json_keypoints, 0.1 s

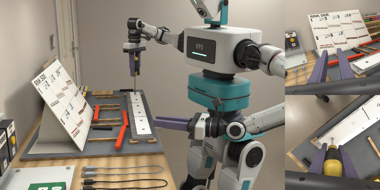R 264 -407 155, 0 0 -100, 92 40 0, 29. L 466 213 130, 69 -72 0, -72 -69 0, 24. Base. Camera 972 1128 531, -42 -86 -28, -90 44 -1
{"right": {"points": [263.2, -407.3, 274.7, 241.3, -416.9, 154.7, 286.1, -397.5, 154.8]}, "left": {"points": [382.2, 299.1, 130.5, 449.7, 197.4, 130.1, 481.3, 227.9, 130.1]}, "base": [0.0, 0.0, 0.000]}

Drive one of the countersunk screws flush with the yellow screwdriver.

{"right": {"points": [262.4, -408.4, 271.7, 245.4, -416.8, 151.7, 280.3, -399.9, 151.8]}, "left": {"points": [382.2, 299.1, 130.2, 449.7, 197.4, 129.9, 481.3, 227.9, 129.9]}, "base": [0.0, 0.1, 0.000]}
